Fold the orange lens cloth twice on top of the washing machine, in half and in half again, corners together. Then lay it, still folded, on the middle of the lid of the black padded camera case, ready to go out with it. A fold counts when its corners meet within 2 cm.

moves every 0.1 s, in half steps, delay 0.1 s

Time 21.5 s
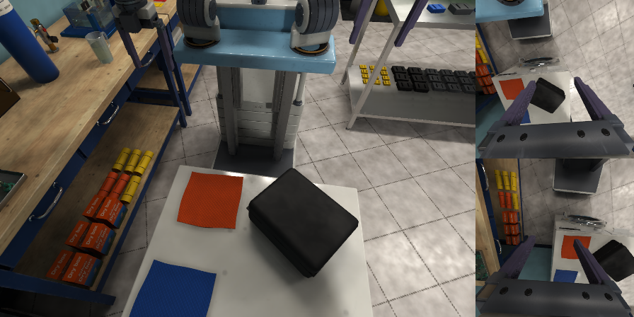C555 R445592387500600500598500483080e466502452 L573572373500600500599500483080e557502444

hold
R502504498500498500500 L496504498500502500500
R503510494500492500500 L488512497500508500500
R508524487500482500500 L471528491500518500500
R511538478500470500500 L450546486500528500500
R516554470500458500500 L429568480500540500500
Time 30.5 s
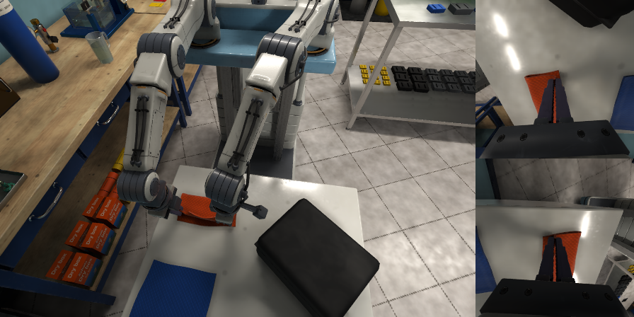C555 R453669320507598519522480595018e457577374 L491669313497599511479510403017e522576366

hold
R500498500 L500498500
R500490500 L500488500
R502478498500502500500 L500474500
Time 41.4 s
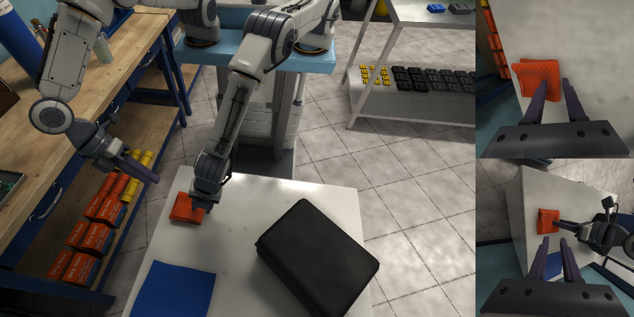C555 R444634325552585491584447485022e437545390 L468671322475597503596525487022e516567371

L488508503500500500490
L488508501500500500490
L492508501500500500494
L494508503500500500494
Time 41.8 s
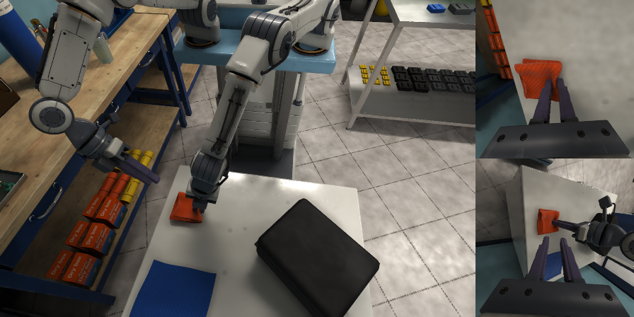C555 R444634325552585491584447485022e437545390 L467671322475597503596525487011e515568372

hold
hold
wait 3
L502498500
L504484500
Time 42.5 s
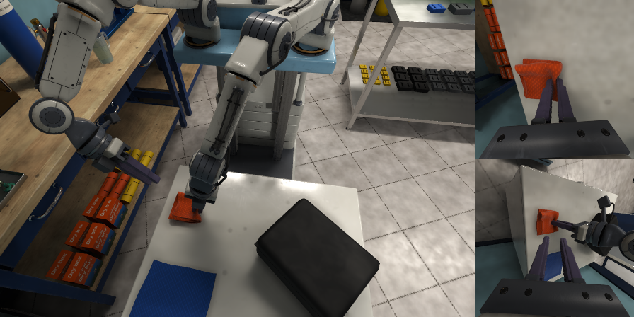C555 R444634325552585491584447485022e437545390 L466671322474597502596526487009e515568372

L508460497
L511432495
L517402490
L521382487500498500500
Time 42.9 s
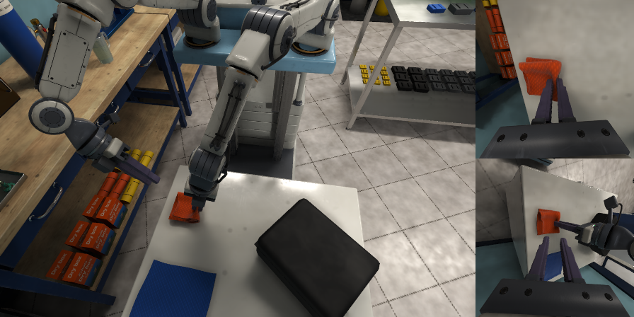C555 R444634325552585491584447485022e437545390 L467664322475597503596526487008e516561373

L526372483500488504500
L534370478499476506500
L545376470499466508500
L558384463497462510500
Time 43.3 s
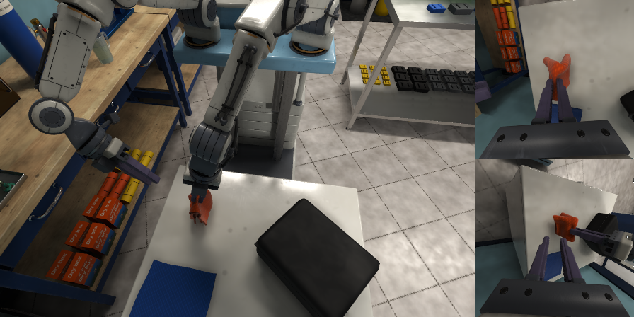C555 R444634325552585491584447485022e437545390 L472643319472596500596528495008e523547376

L573398453497460510500
L588414443497460510500
L599434436497460510500
L606454431497460510500
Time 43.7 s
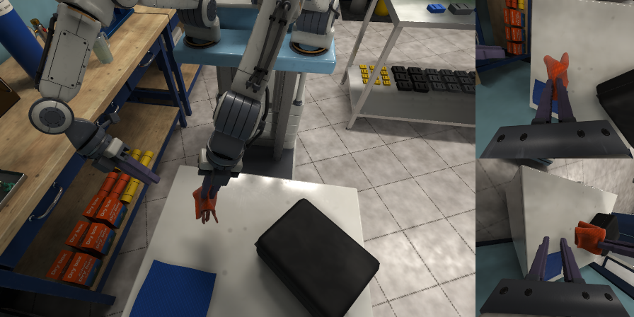C555 R444634325552585491584447485022e437545390 L484627310467594491593534516008e533537378

L612470426497460510500
L616484425497460510500
L618494425497460510500
L620498425497460510500
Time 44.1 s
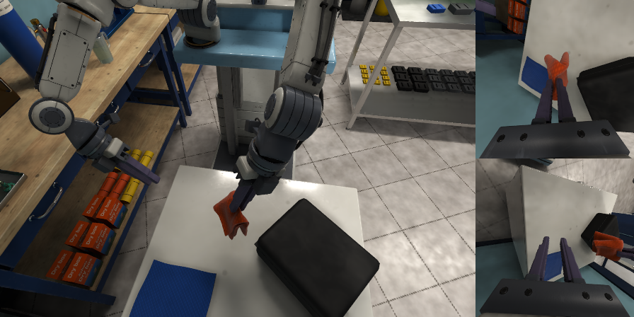C555 R444634325552585491584447485022e437545390 L503622298465592482585539536008e543536375

L618500425495460511500
L616502425495460511500
L605500433497466508500
L590502445499476506500
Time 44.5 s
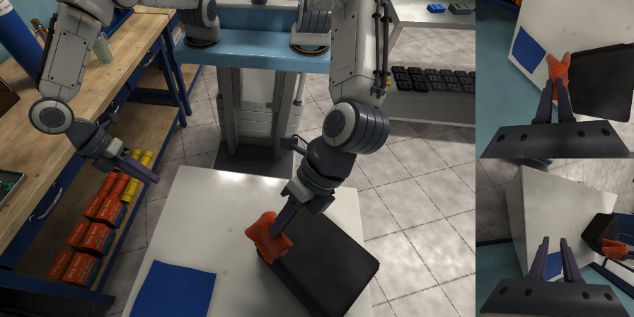C555 R444634325552585491584447485022e437545390 L520622287464589473573545551008e550538372

L566500460498486502500
L545500472
L524500485
hold
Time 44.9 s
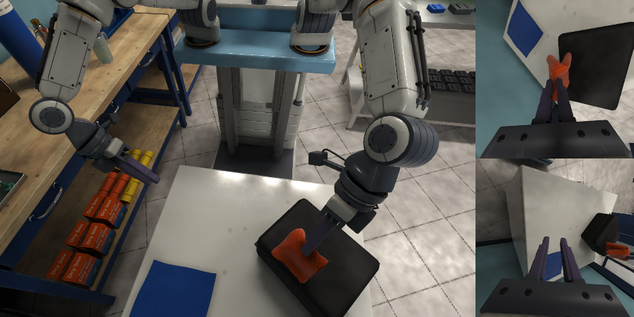C555 R444634325552585491584447485022e437545390 L533622279465588469566547558008e557543369

hold
hold
hold
hold
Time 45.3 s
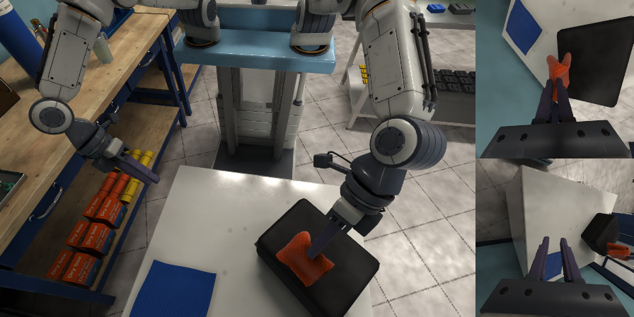C555 R444634325552585491584447485022e437545390 L534622278465588468566547558008e557544369

hold
hold
hold
hold
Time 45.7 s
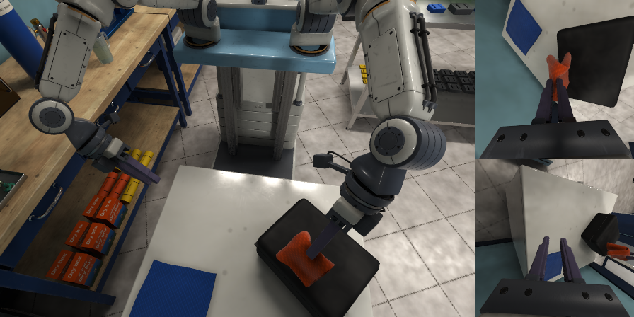C555 R444634325552585491584447485022e437545390 L534622278466588468566547558008e557544369

L504504503
L511512509
L522524517
L531534526
L541538535
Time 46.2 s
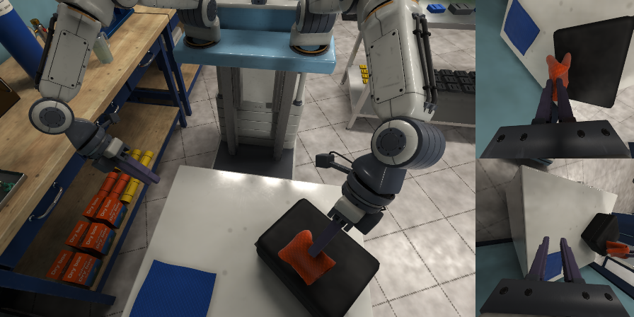C555 R444634325552585491584447485022e437545390 L537625281465588468566547558008e558542369

L545538541
L547540541
L545544539
L538552534
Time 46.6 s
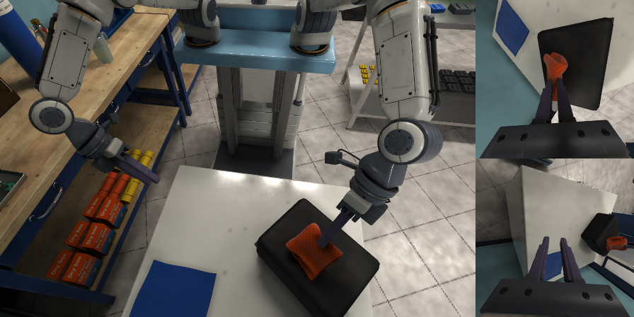C555 R444634325552585491584447485022e437545390 L544632287465588468566547558008e562540371

L529554527
L518548518
L511536511
L505522505
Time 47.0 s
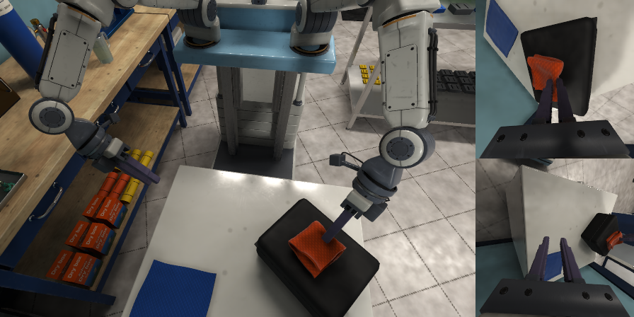C555 R444634325552585491584447485022e437545390 L548640291465588468566547558008e565541370

hold
hold
hold
L500500500500500500517
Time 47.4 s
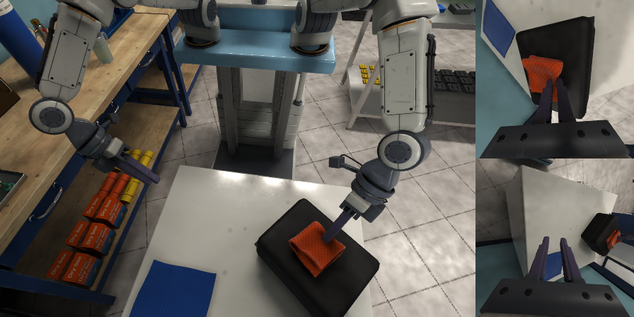C555 R444634325552585491584447485022e437545390 L549641291465588468566547558008e565542370

hold
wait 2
L500498500
L502488502
L505474505
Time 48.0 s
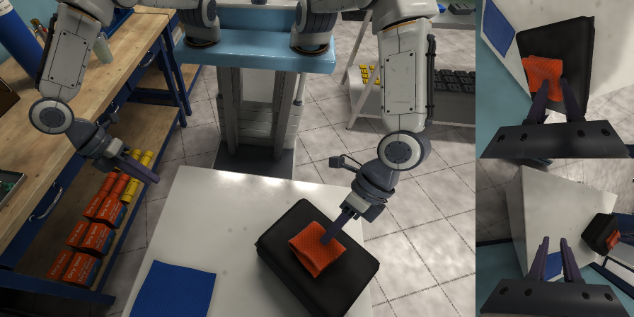C555 R444634325552585491584447485022e437545390 L549641291465588468566547558025e565541370

L511448511
L516428514500500500514
L516408514
L514400514500500502516
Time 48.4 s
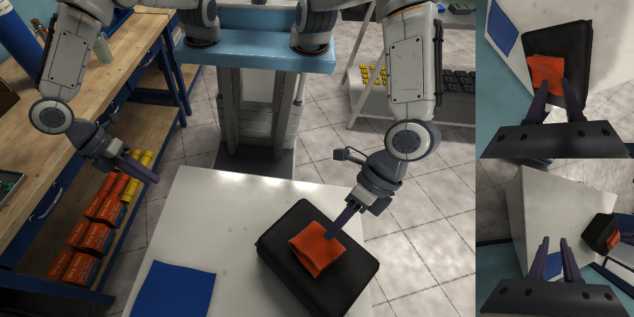C555 R444634325552585491584447485022e437545390 L550635292465588468566547558039e565537373

L512396513
L509402511502500500505
L509420507
L505444505
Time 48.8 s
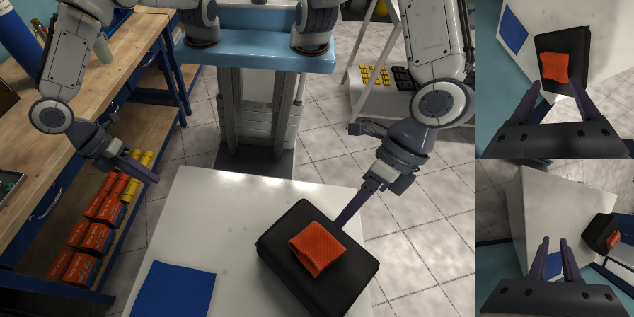C555 R444634325552585491584447485022e437545390 L552616295465588468566547558060e566528381

L504470503
hold
L500496500
hold
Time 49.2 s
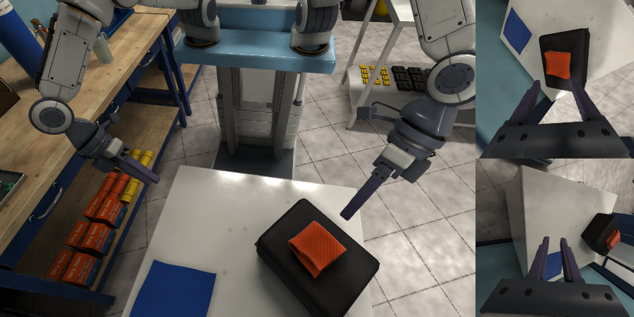C555 R444634325552585491584447485022e437545390 L553611295465588469566547558060e566526382

hold
hold
hold
hold
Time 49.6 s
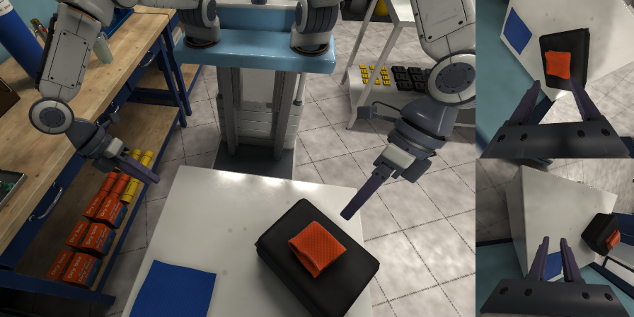C555 R444634325552585491584447485022e437545390 L553610295465588469566547558060e566526382

hold
hold
hold
hold
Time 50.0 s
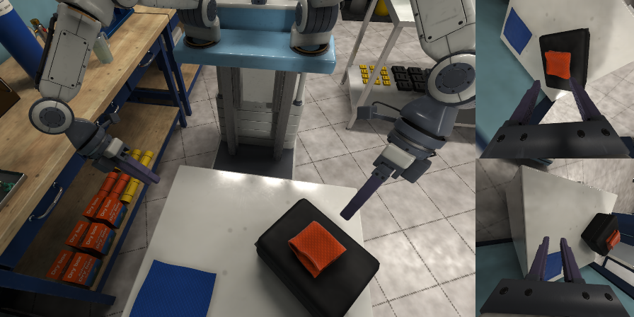C555 R444634325552585491584447485022e437545390 L553610295465588469566547558060e566526382

done
